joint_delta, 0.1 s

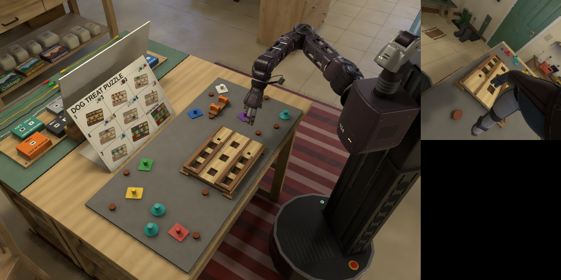R joints 114 85 -115 127 99 -55 -11, 365 -231 144, -6 -4 -100, 64 76 -7, 81, tips 13 -11 103, 20 89 104, 5 89 105, -9 34 56, -18 33 50. Torso joints 629. Base. Camera 759 761 1120, -14 -67 -73, -98 21 0

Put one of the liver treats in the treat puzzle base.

R481563489527504522417500t500500500i500500500m500500500r500500500l501500500 B500500500
